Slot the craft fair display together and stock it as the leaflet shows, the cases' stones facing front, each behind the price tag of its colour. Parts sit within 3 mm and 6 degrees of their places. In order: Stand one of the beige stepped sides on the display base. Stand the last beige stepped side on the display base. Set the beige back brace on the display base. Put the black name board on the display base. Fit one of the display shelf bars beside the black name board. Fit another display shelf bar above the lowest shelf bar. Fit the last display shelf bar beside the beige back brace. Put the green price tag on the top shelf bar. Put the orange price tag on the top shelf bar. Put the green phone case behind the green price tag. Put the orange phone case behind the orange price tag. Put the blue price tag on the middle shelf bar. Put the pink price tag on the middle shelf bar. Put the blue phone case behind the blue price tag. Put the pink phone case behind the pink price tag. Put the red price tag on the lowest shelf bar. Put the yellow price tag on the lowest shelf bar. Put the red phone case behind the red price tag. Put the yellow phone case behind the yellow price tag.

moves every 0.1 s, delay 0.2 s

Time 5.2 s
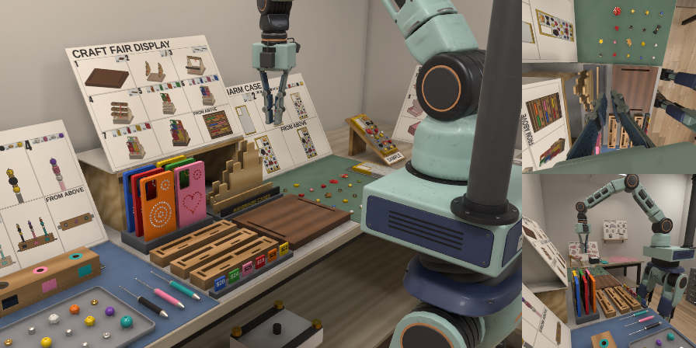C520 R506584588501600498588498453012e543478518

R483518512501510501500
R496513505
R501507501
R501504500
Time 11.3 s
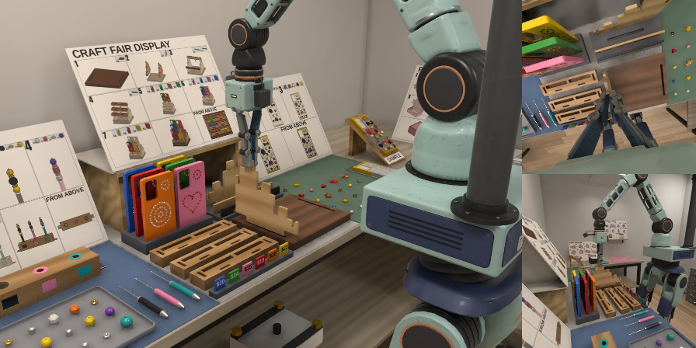C520 R493599546501600501568499574005e543468505

R501506501
R501505501
R500505500
hold
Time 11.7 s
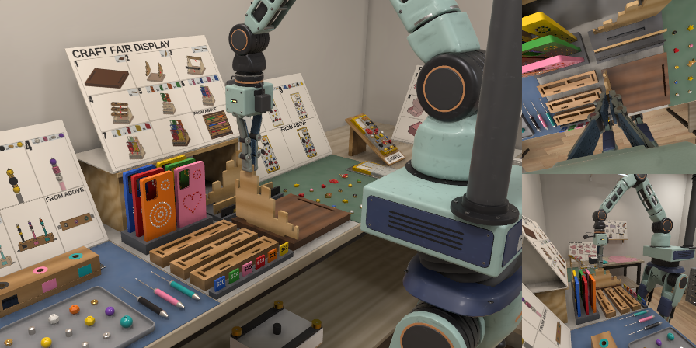C520 R494601546500600501568499574005e543470507

R500501500
hold
hold
R500501500500500500514
R500501500500500500508
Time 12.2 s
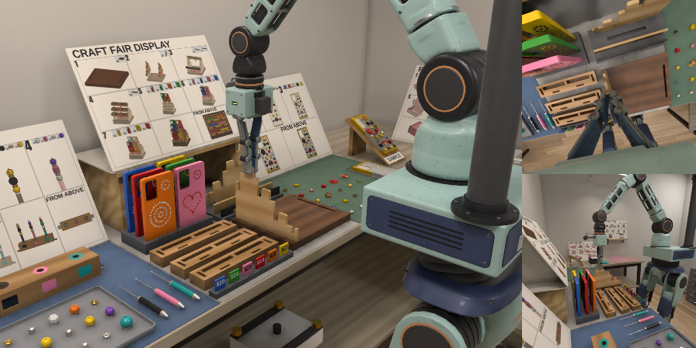C520 R494602546500600501568499574005e542470507

R500501500
hold
R500494500
R500483500
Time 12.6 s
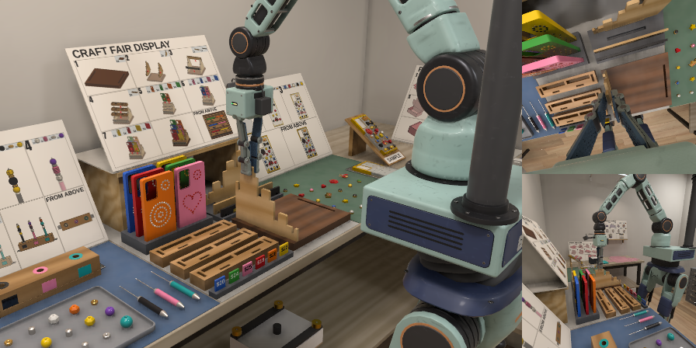C520 R494603546500600501568499574014e542470507

R499474507
R498470520
R497475531500505500500
R496487536500513500500e499509514
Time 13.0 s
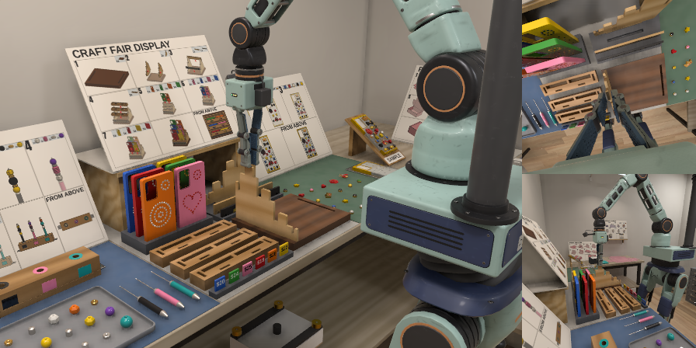C520 R494596547500600501568499574014e544468505

R496497536500521500500
R496501533500527500500
R496500530500531500500
R496500530500533500500
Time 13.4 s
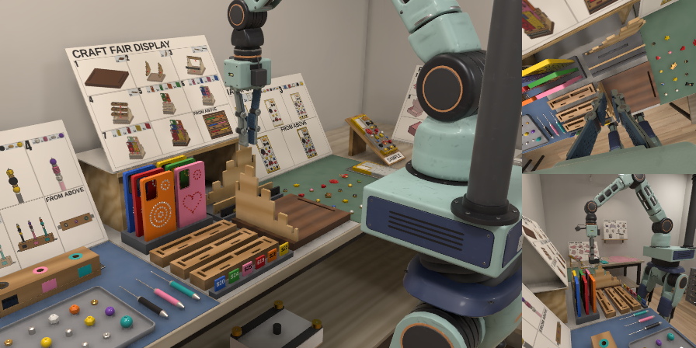C520 R492589564501600501583499556014e543472511

R497501530501532500500
R497501531501532500500
R497501530501532500500
R497501530500532500500
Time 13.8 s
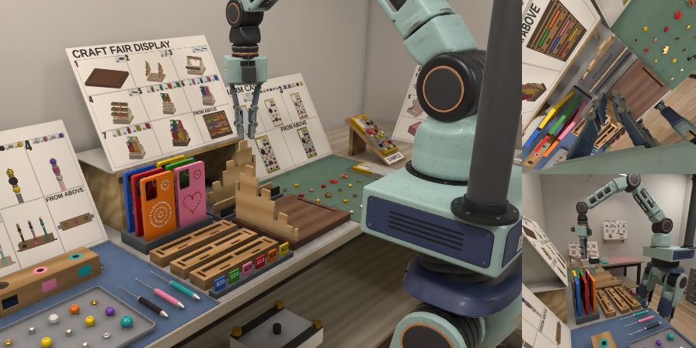C520 R491590577501600500599499511014e538479516

R496502530500532501500
R497502531501533501500
R497505529501530500500
R497508528501528500500
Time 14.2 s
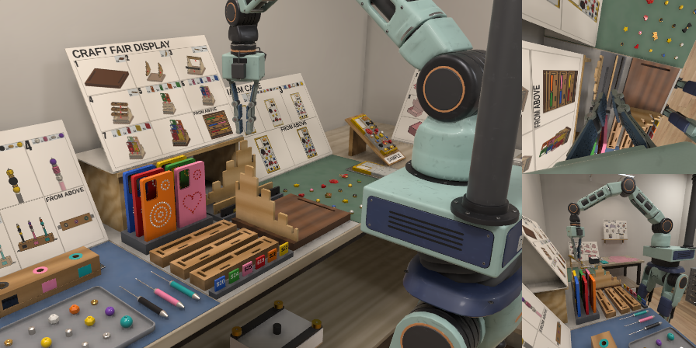C520 R489590588501600500595499468014e534486521

R498512521501520500500
R499512509501509500500
R500509502
R500506500
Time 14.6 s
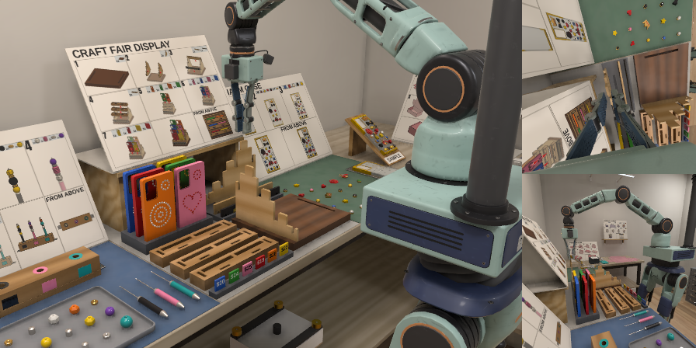C520 R488593599501600500575499434014e530497527

R500504500
hold
hold
hold
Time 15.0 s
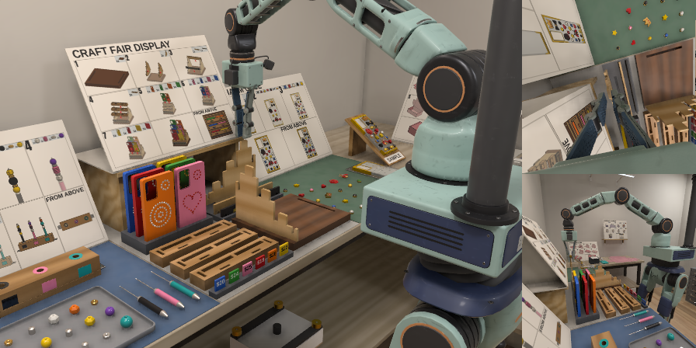C520 R488596600501600501574500433014e530498527

R500502500
R500505499
R500508499
R500511499
R500512500
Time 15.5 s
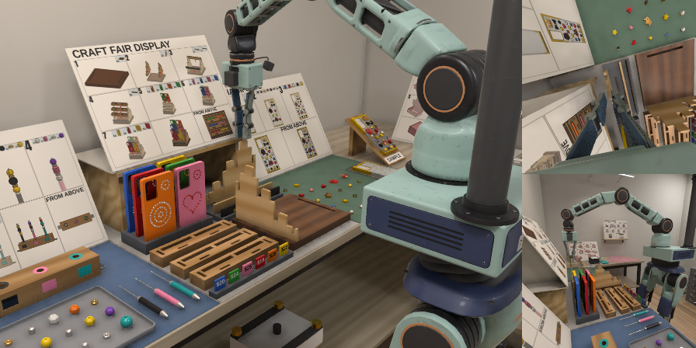C520 R488598600501600501574500433014e529498527

R500511500
R500508500
R500505500500500500486
hold
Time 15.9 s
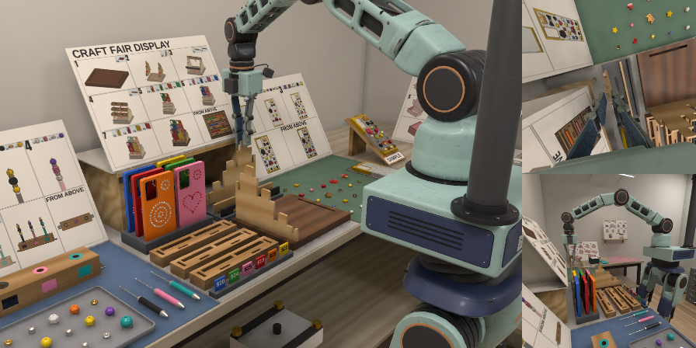C520 R488602600501600501574500433014e529500528

hold
hold
R500498500
R500490500
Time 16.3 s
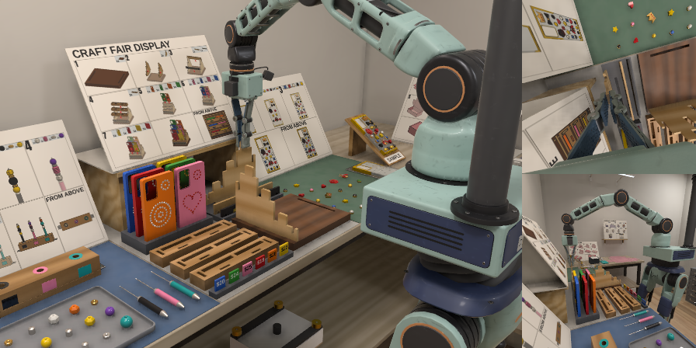C520 R488603600501600501574500433005e529501528

R503480499
R514473494
R526473488
R537480483
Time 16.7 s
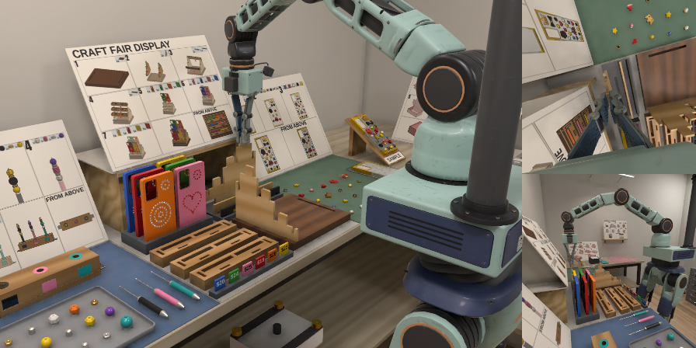C520 R488599599501600501574500433005e529498527

R542489481499499500500
R535495484499491500500
R526497488499482499500
R518498491499475499500
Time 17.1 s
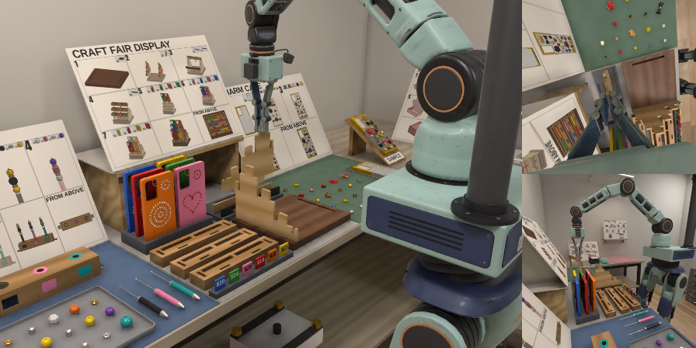C520 R503591593500600502574501433005e538483520

R514499493499470499500
R514499494500469500500
R514499494500469500500
R514499494500468500500
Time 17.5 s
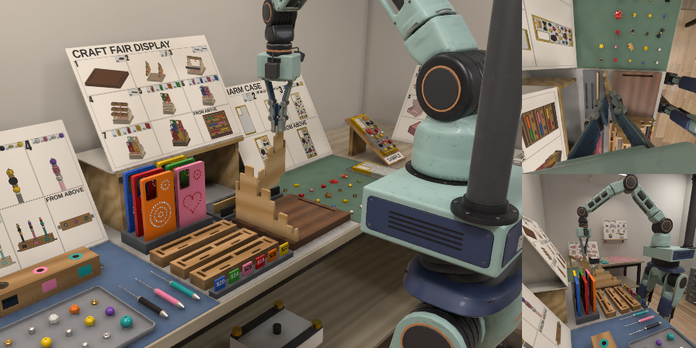C520 R513590588501600501595499469005e546476518

R513499494499468500500
R513500494499468500500
R514502494500469500500
R514503494500469499500
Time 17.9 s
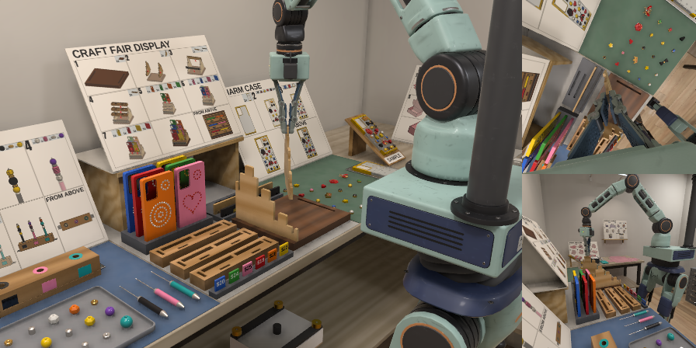C520 R519590585500600501599499516005e553473518

R512505494500468499500
R510509495500471500500e515498505
R509513496500475500500e513501507
R506513498500484500500e506503506
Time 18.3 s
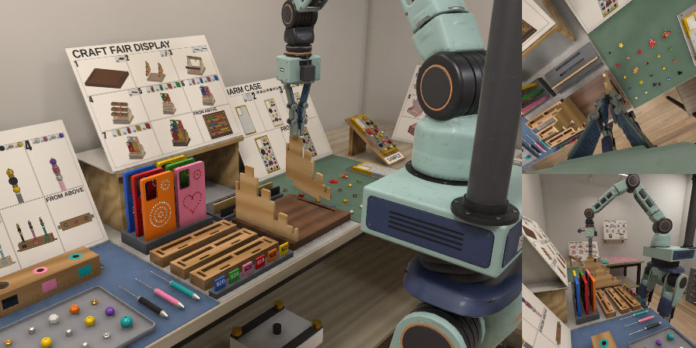C520 R524591583501600501584499555005e557471518

R502511499
R500507500
R500505500
hold
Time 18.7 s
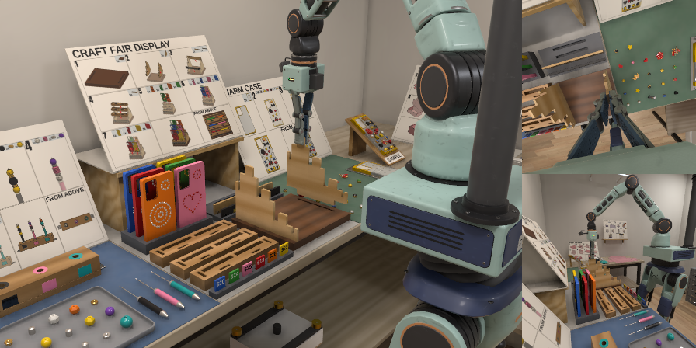C520 R526596582501600501567499574005e560472521

R500501500
hold
hold
hold
hold
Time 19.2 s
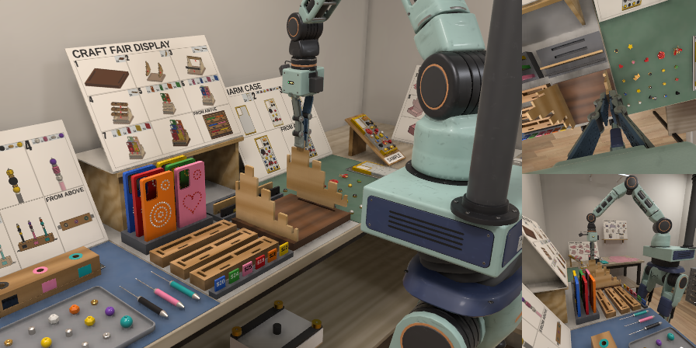C520 R526598582501600501568499574005e559473521

hold
R501501499
R502502498499499501500
hold
R500501500
R499502500
hold
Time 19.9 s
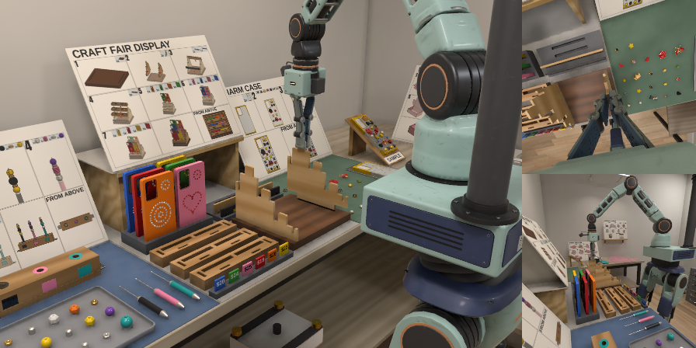C520 R527598582500600500567500574005e560473522

R501501500
R501501500
R500503500
R500506500
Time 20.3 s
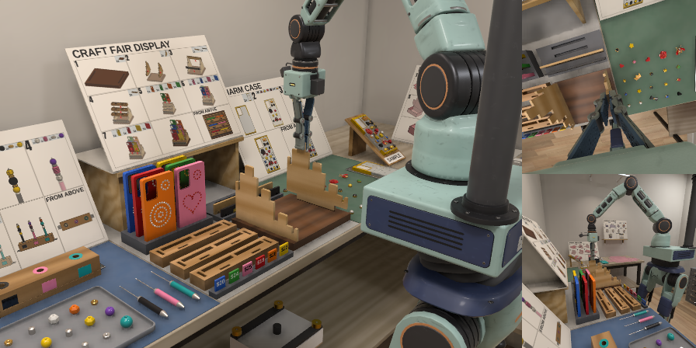C520 R527599582500600500567500574005e560473522

R500507500
R500507500
R500506500
R500505500
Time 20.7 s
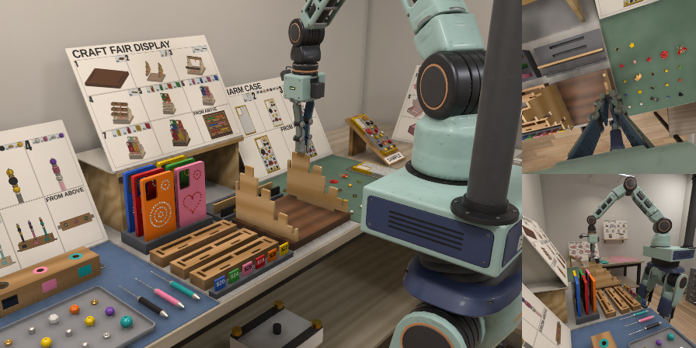C520 R527601582500600500567500574005e560474523

hold
hold
R500501500500500500514
R500501500500500500508
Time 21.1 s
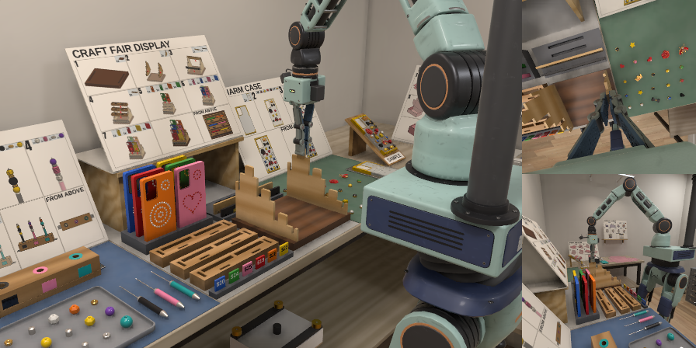C520 R527603582500600500567500574005e559475524

hold
hold
R501494500
R500484500
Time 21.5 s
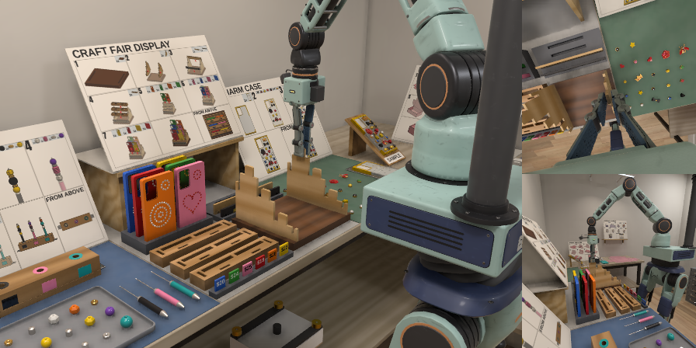C520 R527603582500600500567500574014e559475524

R496475500500505500500
R490472500500515500500
R482482500500523500500
R474501500499529500500
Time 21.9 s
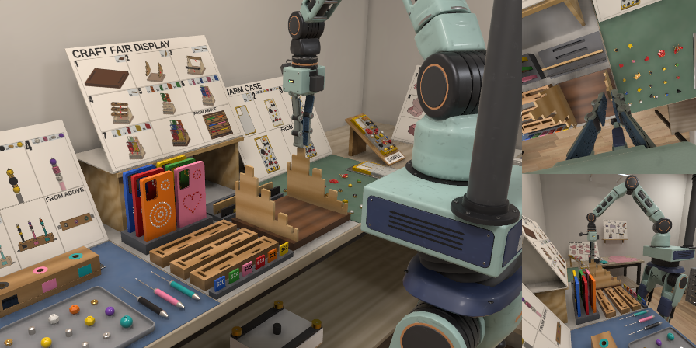C520 R525594582500600501574500567014e559471519

R471517500499532499500
R471524500500532499500
R472525499501532500503
R473525499501532500500
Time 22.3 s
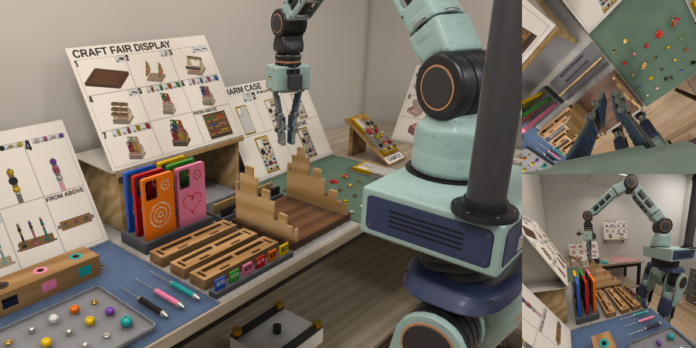C520 R513598582501600500596499527014e549476520

R472525500500532500500
R472525500500532501495
R473525499501532501500
R474525499501532500500
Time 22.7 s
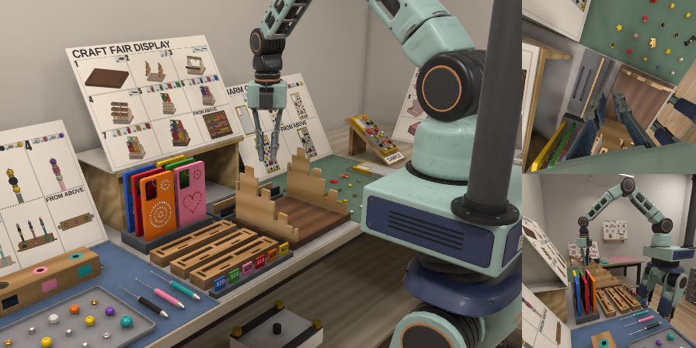C520 R501609582501600500598499480016e537485522

R475526499500531500500
R478528500500528500500
R485525500501519500500
R493518500501509501500
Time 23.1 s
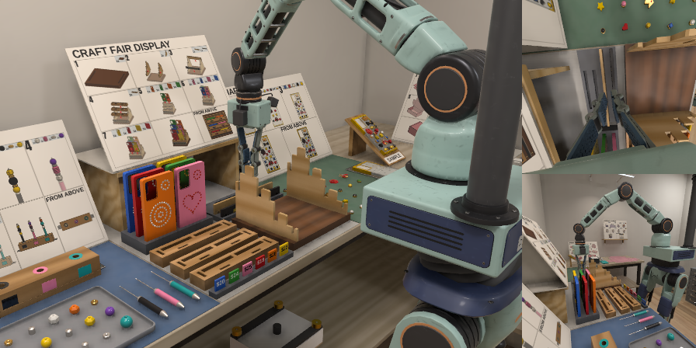C520 R491621581501600500579499439012e525496522

R499510500501502501500
R501505500
R500503500
hold
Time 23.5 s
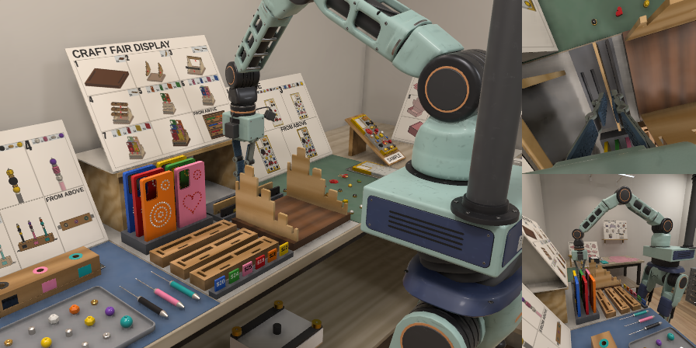C520 R489626581501600501574500432012e523500523

hold
hold
R500503500
R500506500
R500509500
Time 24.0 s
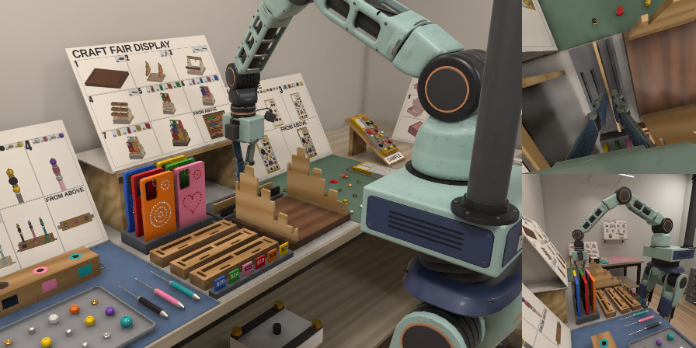C520 R489627581501600501574500433012e523500523

R500511500
R500512500
R500511501
R500509500
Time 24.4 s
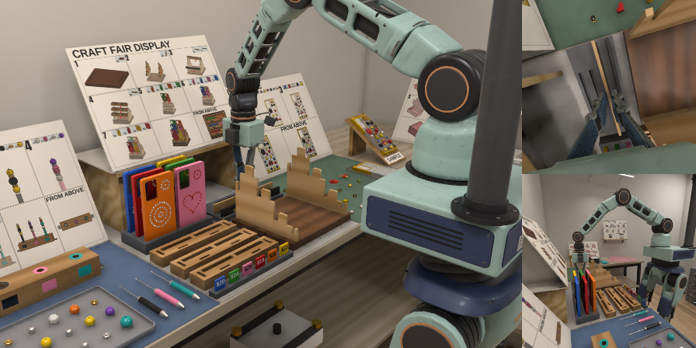C520 R489630581501600501574500433012e522502524

R500505500
R500502500
hold
R500500500500500500488
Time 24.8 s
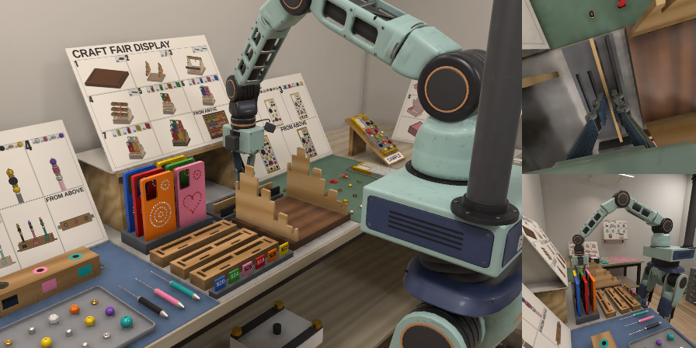C520 R489634581501600501574500433012e522505525

hold
hold
hold
R500498500
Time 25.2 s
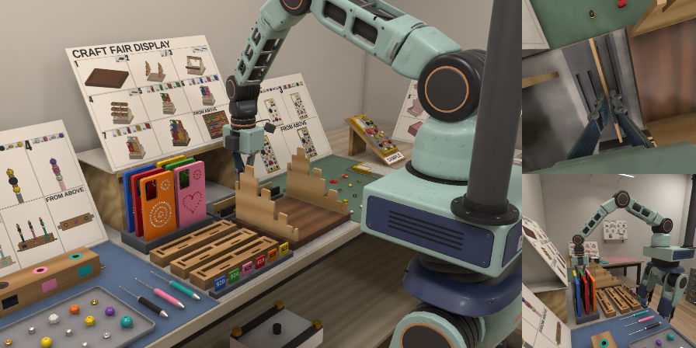C520 R489634582501600501574500433005e522505525

R501490500
R501480499
R505470496
R509463492
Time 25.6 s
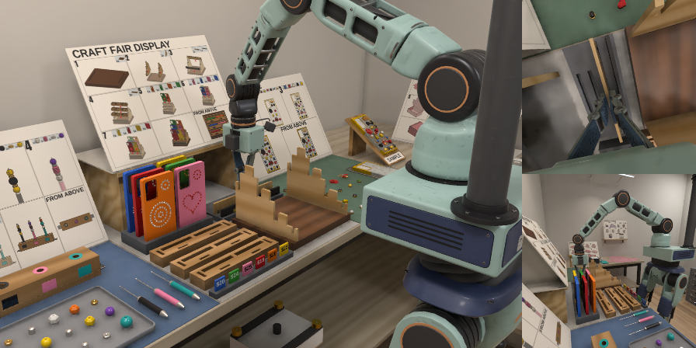C520 R489632582501600501574500433005e522504524

R513458489
R515458487
R518462486
R519467485
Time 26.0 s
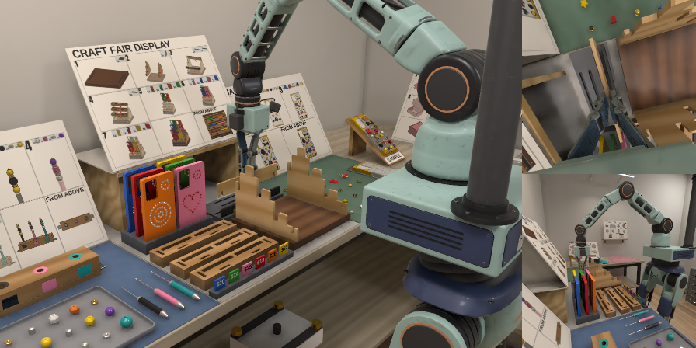C520 R493615578500600502574501433005e528487517

R519477485
R517488486
R510500492
R503507497
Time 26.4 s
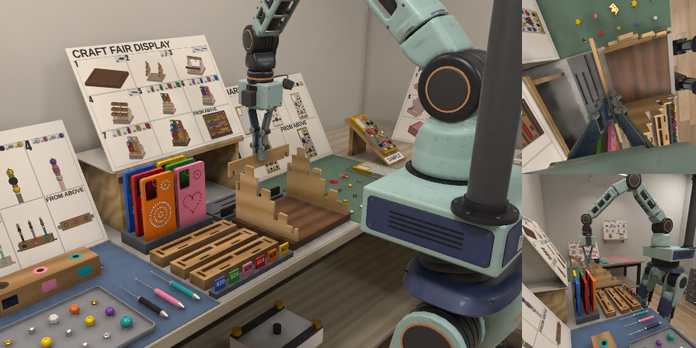C520 R501603572500600502574501433005e534478511

R500508500
R500505501
hold
R500501500
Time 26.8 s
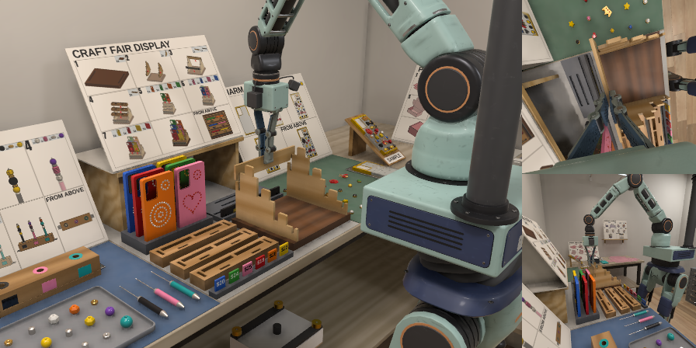C520 R503604570501600501574500433005e534477511

hold
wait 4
R501501498
R502502497499500499500
R501504498
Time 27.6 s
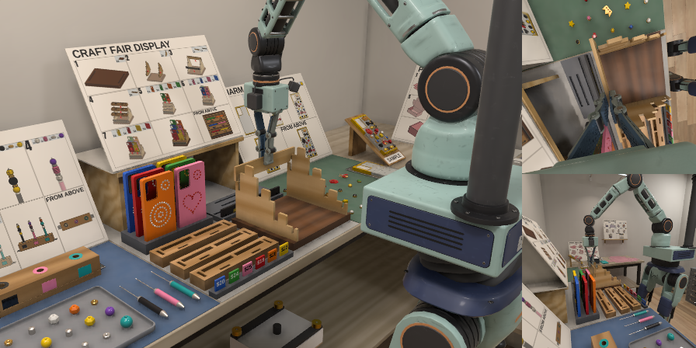C520 R503605570501600501574500433005e534477511

R500506500
R500507500
R500507500
R500507500
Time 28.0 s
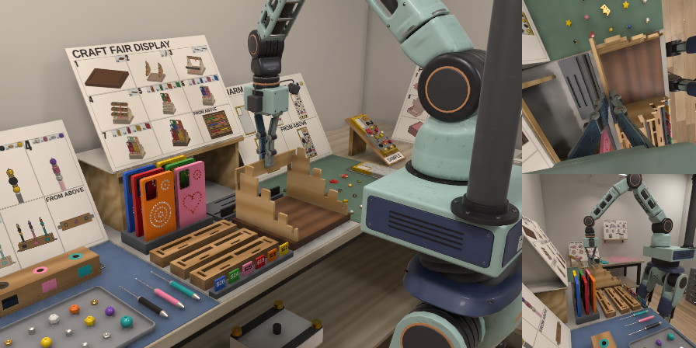C520 R504607569502600500574499433005e534478511

R500507500
R500507500
R500508500
R500508500
